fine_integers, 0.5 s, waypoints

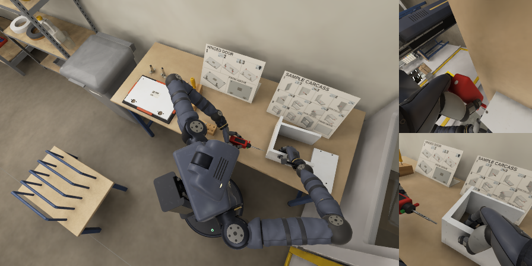R 483 30 113, -27 31 -91, 64 77 8, 9, tips 16 32 124, 20 57 125, 3 55 125, -13 54 121, -27 52 109. L 314 185 117, 73 -66 -19, 66 58 48, 26, tips 41 -28 121, 18 -75 126, 4 -65 124, -12 -65 121, -28 -67 109. Base. Camera 39 -175 1282, 5 41 -91, 92 -37 -11
48343,3021,11250,-9173,-26022,-2963,907,1555,3179,12372,2040,5660,12508,334,5514,12454,-1270,5351,12114,-2683,5199,10884,31360,18495,11706,10302,14326,-1648,2644,4079,-2847,12057,1824,-7456,12590,397,-6526,12352,-1216,-6545,12149,-2767,-6671,10927,0,0,0

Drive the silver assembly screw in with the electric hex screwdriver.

48976,2642,11147,-9285,-26027,-3000,1587,1532,2790,12340,2114,6049,12464,305,5960,12424,-1271,5814,12100,-2763,5474,10882,31540,18373,11704,10260,14331,-1715,1106,3006,-6748,10249,2002,-4274,11555,477,-5623,11998,-1214,-6540,12151,-2758,-6657,10925,8,0,-3
